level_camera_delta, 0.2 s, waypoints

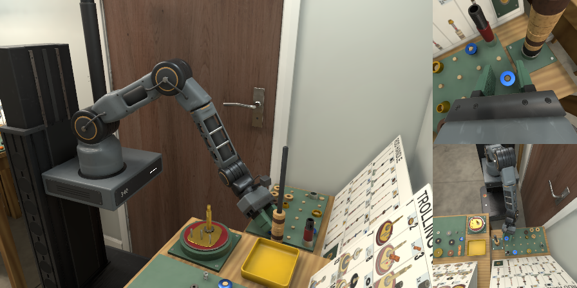R 166 530 733, 59 56 -58, -69 0 -72, 41. Base. Camera 567, 0 37 93, 100 -1 0

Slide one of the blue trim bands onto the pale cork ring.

R499507500 B500500500
